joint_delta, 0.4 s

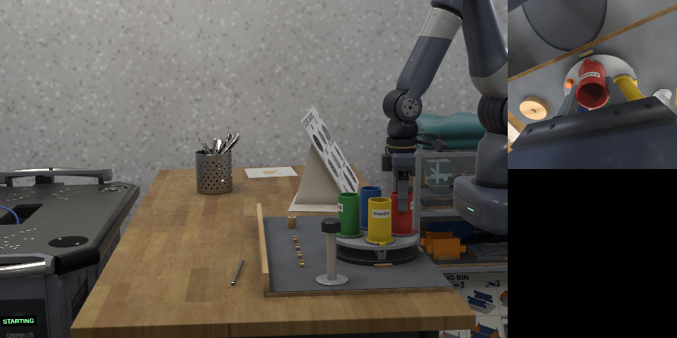R joints -13 28 124 0 29 -160, 330 64 129, 0 0 -100, 12 99 0, 49. Torso joints 520. Base. Camera 752 1704 534, -5 -98 -19, -100 6 -3

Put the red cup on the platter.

R501503501500496496517
